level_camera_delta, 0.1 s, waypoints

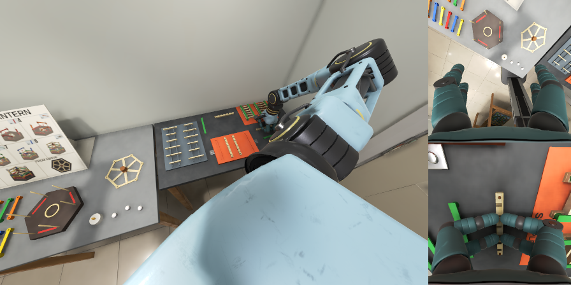R 283 632 510, 0 100 0, -29 0 96, 1, tips 19 -8 108, 19 9 108, -19 9 108, -19 -8 108. L -521 250 78, 0 100 0, 69 0 73, 112, tips 19 66 131, 19 -66 131, -19 -66 131, -19 66 131. Base. Head -47 57. Camera 1430, 0 84 55, 100 0 0

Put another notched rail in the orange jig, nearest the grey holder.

R495481500500499500499t500500499i500498498m500497499r500503499 L500500499500500500500 B500500500 E505500
